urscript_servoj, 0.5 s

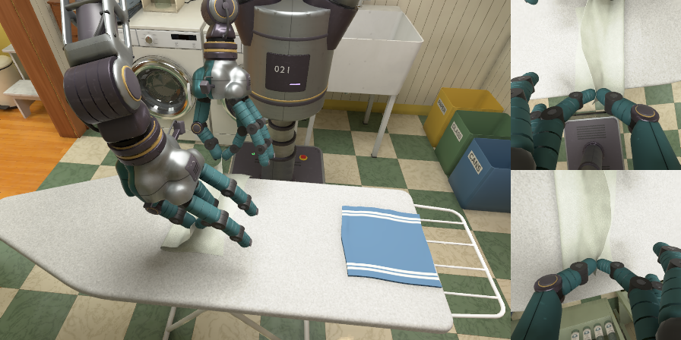R joints 17 64 22 65 -32 63 -72, 812 -190 968, -12 21 -97, 11 97 19, 0, tips 0 -13 232, 37 125 232, 0 13 235, -37 124 232. L joints -72 68 -37 118 -13 1 145, 574 -165 968, 44 4 -90, -12 -99 -11, 0, tips 0 15 232, 37 -125 232, 0 -10 235, -37 -125 232. Torso joints 240. Camera 1220 -23 1534, -71 -6 -70, -9 100 1
servoj([0.2935, 1.1207, 0.3795, 1.1262, -0.5571, 1.1051, -1.2541]) # right
rq_move(255) # right
set_thumb([0.000, -0.013, 0.232]) # right
set_index([0.037, 0.125, 0.232]) # right
set_middle([0.000, 0.013, 0.235]) # right
set_ring([-0.037, 0.124, 0.232]) # right
servoj([-1.2561, 1.1860, -0.6406, 2.0626, -0.2186, 0.0195, 2.5297]) # left
rq_move(255) # left
set_thumb([0.000, 0.015, 0.232]) # left
set_index([0.037, -0.125, 0.232]) # left
set_middle([0.000, -0.010, 0.235]) # left
set_ring([-0.037, -0.125, 0.232]) # left
set_torso([0.240])

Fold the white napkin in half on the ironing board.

servoj([0.2317, 1.2031, 0.3505, 1.0920, -0.5782, 1.0542, -1.1983]) # right
set_thumb([0.000, 0.016, 0.217]) # right
set_middle([0.000, -0.029, 0.211]) # right
set_ring([-0.037, 0.125, 0.232]) # right
servoj([-1.1752, 1.2479, -0.6458, 2.1093, -0.2118, -0.1299, 2.4955]) # left
set_thumb([0.000, -0.011, 0.219]) # left
set_index([0.037, -0.123, 0.233]) # left
set_middle([0.000, 0.028, 0.213]) # left
set_ring([-0.037, -0.123, 0.233]) # left
